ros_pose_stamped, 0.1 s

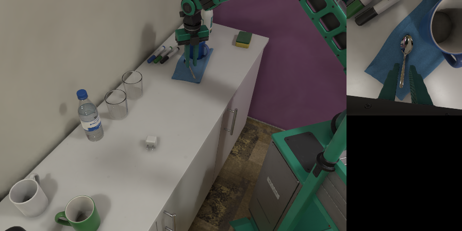R 812 345 41, 0 0 -100, 0 -100 0, 22. Camera -187 681 850, 66 -16 -74, -26 -96 -2
pose: {position: {x: 0.8120, y: 0.3446, z: 0.0405}, orientation: {x: -1.000, y: -0.002, z: 0.000, w: 0.000}}
gripper: {position: 0.0223}

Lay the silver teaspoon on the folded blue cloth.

pose: {position: {x: 0.8114, y: 0.3433, z: 0.0855}, orientation: {x: -1.000, y: -0.002, z: 0.001, w: -0.001}}
gripper: {position: 0.0503}
